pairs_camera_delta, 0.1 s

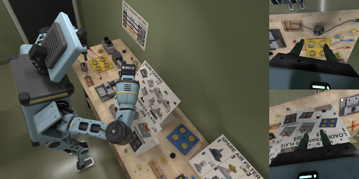R -43 33 1053, -5 61 79, -51 -70 50, 40. L -403 -272 1457, -6 62 79, -25 -77 59, 67. Base. Camera 1170, 6 -61 -79

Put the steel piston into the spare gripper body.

R: position x=+0 y=+0 z=+0 | L: position x=-17 y=-29 z=+41 rotation rx=+0.4 ry=-3.3 rz=-4.2 grip=-33 | base forward=+0 left=+0 turn_left=+0.0
